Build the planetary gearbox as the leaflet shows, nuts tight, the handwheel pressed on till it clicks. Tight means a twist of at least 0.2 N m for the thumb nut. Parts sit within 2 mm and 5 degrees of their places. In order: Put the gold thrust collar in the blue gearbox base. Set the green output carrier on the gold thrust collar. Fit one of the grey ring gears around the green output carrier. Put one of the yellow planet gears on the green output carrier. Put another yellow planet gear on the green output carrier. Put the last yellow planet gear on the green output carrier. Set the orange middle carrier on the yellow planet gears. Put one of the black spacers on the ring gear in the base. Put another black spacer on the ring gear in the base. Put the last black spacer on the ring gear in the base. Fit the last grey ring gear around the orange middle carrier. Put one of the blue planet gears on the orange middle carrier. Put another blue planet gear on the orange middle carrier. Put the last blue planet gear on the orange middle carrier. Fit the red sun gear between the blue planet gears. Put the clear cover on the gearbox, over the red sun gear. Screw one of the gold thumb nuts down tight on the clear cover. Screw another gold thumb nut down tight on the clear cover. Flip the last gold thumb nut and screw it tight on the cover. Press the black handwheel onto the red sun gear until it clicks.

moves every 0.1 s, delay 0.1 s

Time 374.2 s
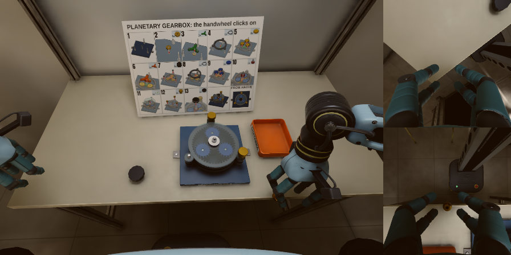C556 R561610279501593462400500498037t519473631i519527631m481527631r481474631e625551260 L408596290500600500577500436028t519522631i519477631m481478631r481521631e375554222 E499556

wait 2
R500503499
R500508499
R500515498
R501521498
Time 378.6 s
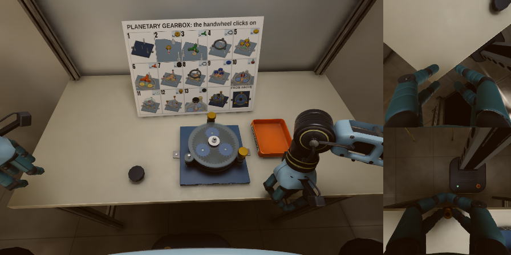C556 R561622278501593462400501498000t518492629i519505628m481515630r481487631e624554261 L408596290500600500577500436028t519522631i519477631m481478631r481521631e375554222 E499556

Rt500500499i500500499m500493498r500508497
Rt500506497i500492496m500486494r500515493
Rt500510496i500486493m500481492r500519491
hold
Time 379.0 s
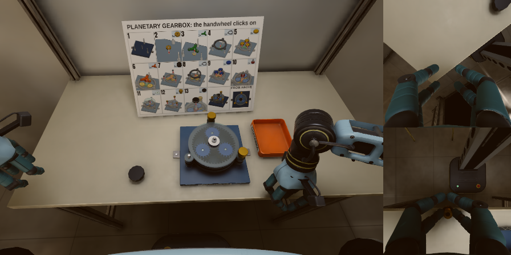C556 R561622278501593462400501498000t518491628i519505627m481515631r481487631e624554261 L408596290500600500577500436028t519522631i519477631m481478631r481521631e375554222 E499556

Rt500503499i500495498m500485494r500515494
Rt500496501i500505502m500496498r500505498
Rt500495502i500506502m500497499r500504499
Ri500505502
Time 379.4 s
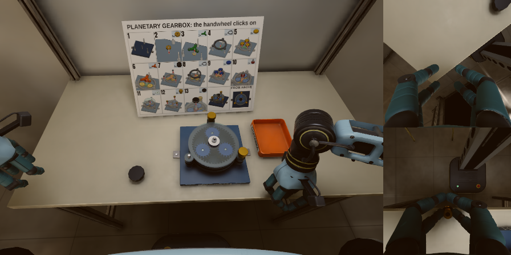C556 R561622278501593462400501498000t518491629i519506628m481516631r481487631e624554261 L408596290500600500577500436028t519522631i519477631m481478631r481521631e375554222 E499556

Rt500500501i500500501m500492498r500507497
Rt500506497i500491496m500485494r500514494
Rt500510496i500486493m500481492r500519491
Rt500509496i500487494m500481492
